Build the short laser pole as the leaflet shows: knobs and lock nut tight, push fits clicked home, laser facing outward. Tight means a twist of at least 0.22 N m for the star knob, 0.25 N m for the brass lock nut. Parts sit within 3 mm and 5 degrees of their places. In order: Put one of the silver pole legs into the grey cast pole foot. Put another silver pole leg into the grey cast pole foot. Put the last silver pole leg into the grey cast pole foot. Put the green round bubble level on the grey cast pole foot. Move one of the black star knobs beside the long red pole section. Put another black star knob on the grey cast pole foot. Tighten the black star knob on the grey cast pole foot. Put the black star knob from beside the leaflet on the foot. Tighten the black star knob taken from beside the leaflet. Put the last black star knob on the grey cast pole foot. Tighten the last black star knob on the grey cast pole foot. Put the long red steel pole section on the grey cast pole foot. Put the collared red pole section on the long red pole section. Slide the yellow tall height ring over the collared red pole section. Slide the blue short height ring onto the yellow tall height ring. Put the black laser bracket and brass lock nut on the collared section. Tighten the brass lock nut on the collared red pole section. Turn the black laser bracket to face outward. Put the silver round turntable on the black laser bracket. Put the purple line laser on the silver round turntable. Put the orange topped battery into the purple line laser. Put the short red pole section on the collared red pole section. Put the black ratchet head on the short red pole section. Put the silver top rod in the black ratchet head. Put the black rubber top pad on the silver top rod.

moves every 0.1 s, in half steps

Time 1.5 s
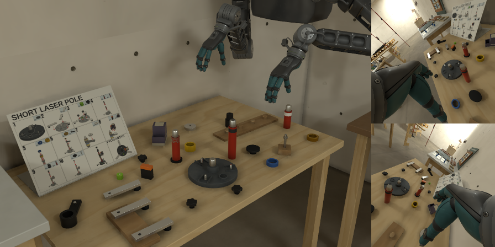C526 R525621651500600500424500435096t515488623i521606624m504606625r487607622e567627736 L580630590500600500576500565096t515512623i521394624m504394625r487393622e690589599

hold
hold
R498494497499500503500
R492486491495500508500e478502499
R489478486493502511500e463502502
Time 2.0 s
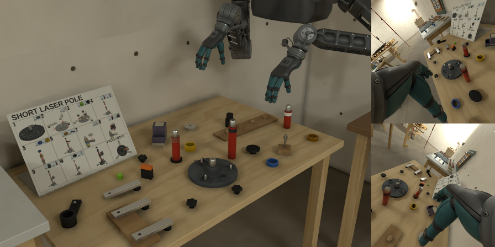C526 R524619650496600498424496435096t515488623i521606624m504606625r487607622e565627736 L580630590500600500576500565096t515512623i521394624m504394625r487393622e690589599

R486470481490502514500e452500502
R484462477486502518500e442498501
R481454474483502522500e429496499
R480448472481502526500e417490500
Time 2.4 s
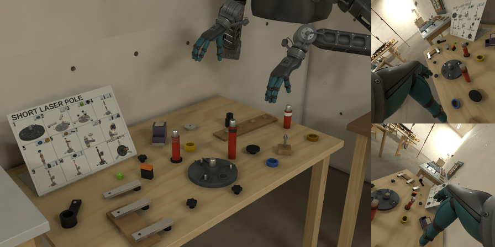C526 R520610644481597487425477438096t515488623i521606624m504606625r487607622e552626736 L580630590500600500576500565096t515512623i521394624m504394625r487393622e690589599

R480444472479502527500e407482502
R479440473477502528500e399474504
R478438476474500530500e394466504
R477438479474498530500e392456508
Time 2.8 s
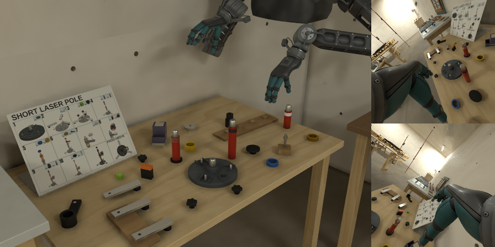C526 R514596638460587471433451445096t515488623i521606624m504606625r487607622e530621736 L580630590500600500576500565096t515512623i521394624m504394625r487393622e690589599

R475440483473498529500e391444511
R473440486473498529500e393434517
R492498503500500500500
R498496501
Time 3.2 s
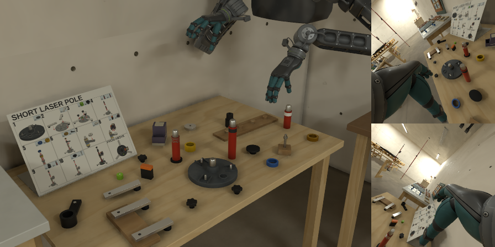C526 R513592636455583465436444448096t515488623i521606624m504606625r487607622e521616737 L580630590500600500576500565096t515512623i521394624m504394625r487393622e690589599

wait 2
L497500502
hold
B504500500
B511500500
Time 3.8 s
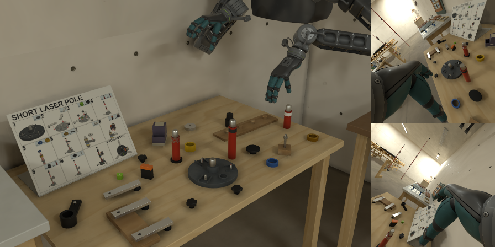C526 R513592636455583465436444448096t515488623i521606624m504606625r487607622e521616736 L580630590500600500576500565096t515512623i521394624m504394625r487393622e690589599

B520500500
B529500500
R494498499 B537500500
B499500500
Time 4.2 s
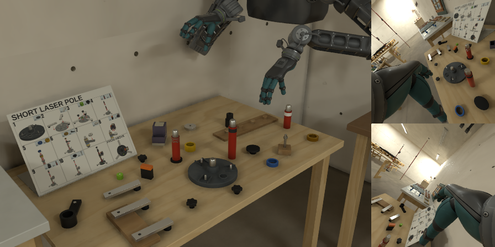C526 R508591631455582465436443448096t515488623i521606624m504606625r487607622e517616733 L574630585500600500576500565096t515512623i521394624m504394625r487393622e685589595

hold
hold
hold
hold
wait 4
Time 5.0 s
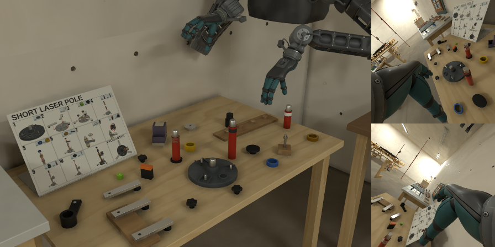C526 R509592632455583465436444448096t515488623i521606624m504606625r487607622e517617733 L576630586500600500576500565096t515512623i521394624m504394625r487393622e685589595

hold
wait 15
B500500504
B500500510
B500500517
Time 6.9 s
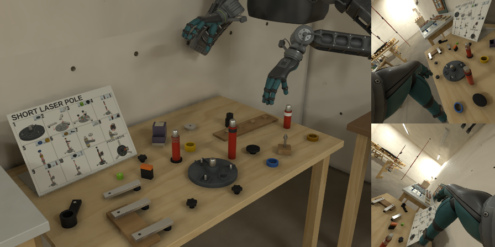C526 R510592631456583465437444446096t515488623i521606624m504606625r487607622e516617732 L577630586500600500575500567096t515512623i521394624m504394625r487393622e687589596

B500500524
B500500530
B500500536
B500500542
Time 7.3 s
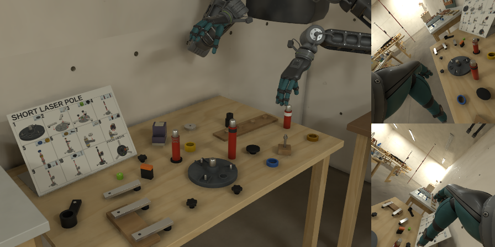C526 R517592621460583460443444440096t515488623i521606624m504606625r487607622e514617723 L589630584500600500568500574096t515512623i521394624m504394625r487393622e696589604

B500500548
B500500553
B500500558
B500500563
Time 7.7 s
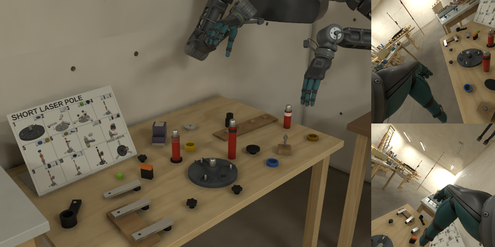C526 R532592607467583454454444431096t515488623i521606624m504606625r487607622e510617708 L609630583500600500554500584096t515512623i521394624m504394625r487393622e710589621

B500500567
B500500570
B500500573
B500500576
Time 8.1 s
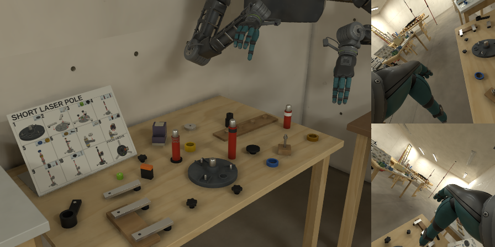C526 R554592594478583448470444423096t515488623i521606624m504606625r487607622e510617687 L634630587500600500534500594096t515512623i521394624m504394625r487393622e724589646

B500500578
B500500580
B500500581
B500500581
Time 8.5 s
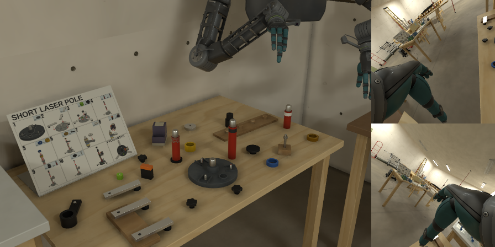C526 R581592584492583444491444418096t515488623i521606624m504606625r487607622e516617664 L661630598500600500509500600096t515512623i521394624m504394625r487393622e733589677

B500500581
B500500581
B500500580
B500500578
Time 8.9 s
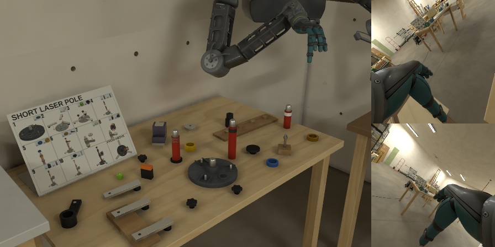C526 R610592582506583444512444418096t515488623i521606624m504606625r487607622e527617643 L684630615500600500484500599096t515512623i521394624m504394625r487393622e734589710

B500500575
B500500572
B500500569
B500500565
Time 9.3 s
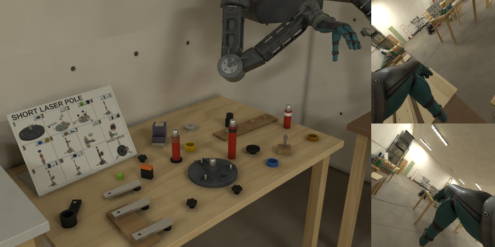C526 R636592587519583447530444423096t515488623i521606624m504606625r487607622e541617627 L701630635500600500462500593096t515512623i521394624m504394625r487393622e728589740

B500500561
B500500557
B500500552
B500500546
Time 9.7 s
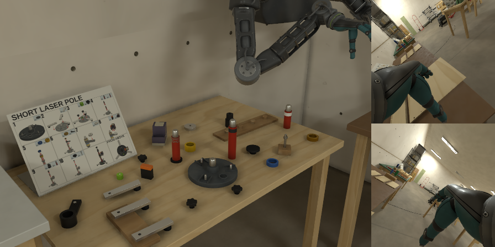C526 R655592594528583451542444429096t515488623i521606624m504606625r487607622e555617617 L710630653500600500447500585096t515512623i521394624m504394625r487393622e718589761

B500500540
B500500534
B500500528
B500500522
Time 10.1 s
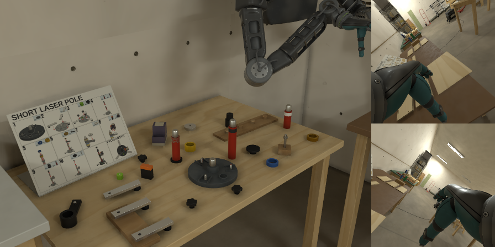C526 R665592599533583454549444434096t515488623i521606624m504606625r487607622e564617612 L714630664500600500438500579096t515512623i521394624m504394625r487393622e710589773

B500500516
B500500509
B500499502
B500495499
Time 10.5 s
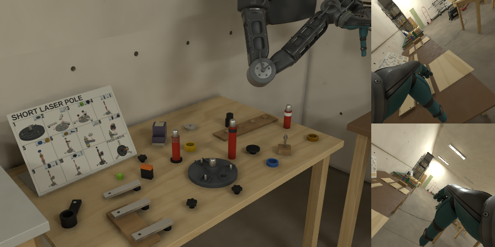C526 R667592601534583455551444435096t515488623i521606624m504606625r487607622e567617611 L714630666500600500437500577096t515512623i521394624m504394625r487393622e708589777

B500489500
B500482500
B501475500
B501469500
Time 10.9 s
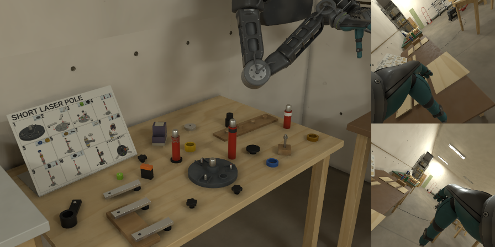C526 R660592595534583455551444435096t515488623i521606624m504606625r487607622e561617606 L708630660500600500437500577096t515512623i521394624m504394625r487393622e702589772

B500464500
B501459500
B501453500
B501448500
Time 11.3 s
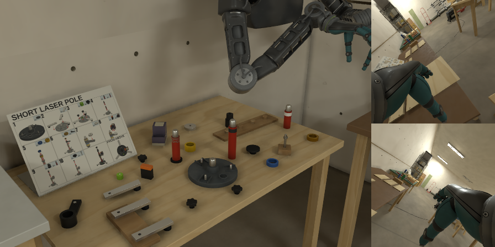C526 R645592582534583455551444435096t515488623i521606624m504606625r487607622e547617594 L693630648500600500437500577096t515512623i521394624m504394625r487393622e688589760

B502444500
B501441499
B501437499
B501434500
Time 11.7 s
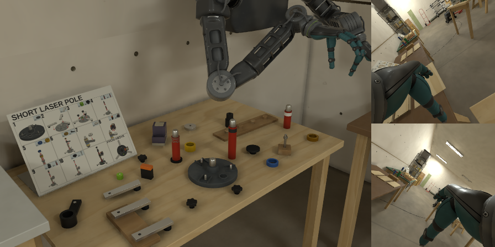C526 R624592564534583455551444435096t515488623i521606624m504606625r487607622e526617577 L671630630500600500437500578096t515512623i521394624m504394625r487393622e668589742

B501433500
B502432499
B502430499
B502429500
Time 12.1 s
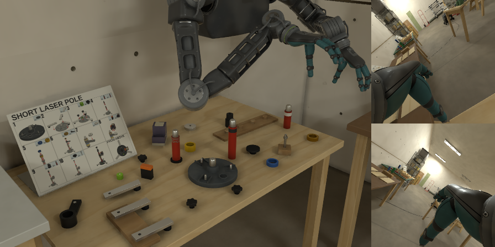C526 R600592543533583455551444435096t515488623i521606624m504606625r487607622e503617557 L648630609500600500437500578096t515512623i521394624m504394625r487393622e644589722

B501430500
B501431500
B502433500
B502435499
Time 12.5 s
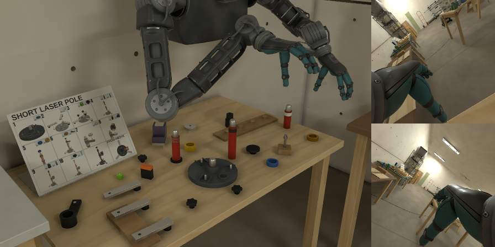C526 R576592523533583455551444435096t515488623i521606624m504606625r487607622e479617536 L624630589500600500437500578096t515512623i521394624m504394625r487393622e621589701

B501438499
B501441500
B502445500
B501449500
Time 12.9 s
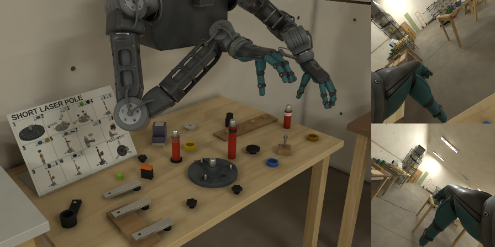C526 R556592506533583454550444435096t515488623i521606624m504606625r487607622e458617519 L604630571500600500437500578096t515512623i521394624m504394625r487393622e600589684

B501454500
B501459500
B501464499
B501470499
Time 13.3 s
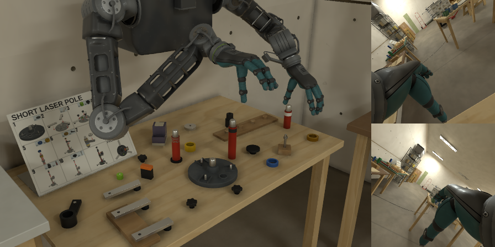C526 R542592494533583454550444435096t515488623i521606624m504606625r487607622e444617507 L590630560500600500437500578096t515512623i521394624m504394625r487393622e586589671

B500477500
B501483500
B501489500
hold
